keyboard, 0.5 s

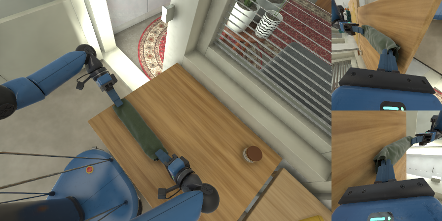R 40 639 126, -55 54 64, -35 -84 41, 2. L -138 636 333, 55 54 -64, -35 84 41, 3. Base. Camera 679, 9 90 43, 100 -9 0

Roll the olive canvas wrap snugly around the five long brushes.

R> a1 r2 x1 L> r2 z3
